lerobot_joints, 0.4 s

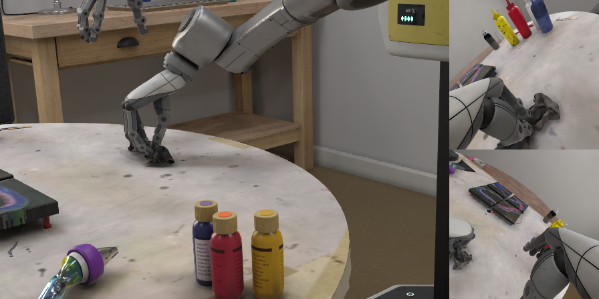R joints 19 88 -5 129 70 -74 47, 548 -439 213, 0 0 -100, 100 0 0, 104, tips 9 -10 133, 25 112 135, 7 113 135, -11 113 131. L joints 92 5 -99 83 49 -55 88, 602 -267 17, 0 0 -100, -87 50 0, 0, tips 17 -43 134, 26 -56 136, 5 -53 136, -11 -52 131. Torso joints 590. Camera 1280 832 357, -59 -76 -26, -78 62 -5
{"right_j1.pos": 18.7, "right_j2.pos": 87.9, "right_j3.pos": -5.4, "right_j4.pos": 128.8, "right_j5.pos": 70.4, "right_j6.pos": -74.2, "right_j7.pos": 46.6, "right_grip.pos": 100, "right_thumb_x.pos": 8.8, "right_thumb_y.pos": -9.9, "right_thumb_z.pos": 133.1, "right_index_x.pos": 24.9, "right_index_y.pos": 112.2, "right_index_z.pos": 134.9, "right_middle_x.pos": 6.5, "right_middle_y.pos": 112.7, "right_middle_z.pos": 135.3, "right_ring_x.pos": -11.4, "right_ring_y.pos": 113.1, "right_ring_z.pos": 131.4, "left_j1.pos": 92.4, "left_j2.pos": 5.4, "left_j3.pos": -98.8, "left_j4.pos": 83.2, "left_j5.pos": 49.5, "left_j6.pos": -54.7, "left_j7.pos": 87.7, "left_grip.pos": 0, "left_thumb_x.pos": 17.2, "left_thumb_y.pos": -42.8, "left_thumb_z.pos": 134.3, "left_index_x.pos": 26.2, "left_index_y.pos": -55.6, "left_index_z.pos": 136.2, "left_middle_x.pos": 5.2, "left_middle_y.pos": -53.0, "left_middle_z.pos": 135.7, "left_ring_x.pos": -10.9, "left_ring_y.pos": -51.8, "left_ring_z.pos": 131.4, "t1.pos": 589.9}

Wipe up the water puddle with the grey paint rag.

{"right_j1.pos": 18.7, "right_j2.pos": 87.9, "right_j3.pos": -5.4, "right_j4.pos": 128.8, "right_j5.pos": 70.4, "right_j6.pos": -74.2, "right_j7.pos": 46.6, "right_grip.pos": 100, "right_thumb_x.pos": 8.8, "right_thumb_y.pos": -9.9, "right_thumb_z.pos": 133.1, "right_index_x.pos": 24.9, "right_index_y.pos": 112.2, "right_index_z.pos": 134.9, "right_middle_x.pos": 6.5, "right_middle_y.pos": 112.7, "right_middle_z.pos": 135.4, "right_ring_x.pos": -11.4, "right_ring_y.pos": 113.0, "right_ring_z.pos": 131.4, "left_j1.pos": 91.9, "left_j2.pos": 8.0, "left_j3.pos": -98.8, "left_j4.pos": 86.5, "left_j5.pos": 48.3, "left_j6.pos": -55.2, "left_j7.pos": 88.2, "left_grip.pos": 0, "left_thumb_x.pos": 20.1, "left_thumb_y.pos": -69.2, "left_thumb_z.pos": 122.6, "left_index_x.pos": 20.8, "left_index_y.pos": -38.5, "left_index_z.pos": 128.9, "left_middle_x.pos": 5.4, "left_middle_y.pos": -43.6, "left_middle_z.pos": 130.8, "left_ring_x.pos": -10.9, "left_ring_y.pos": -51.7, "left_ring_z.pos": 131.4, "t1.pos": 590.0}
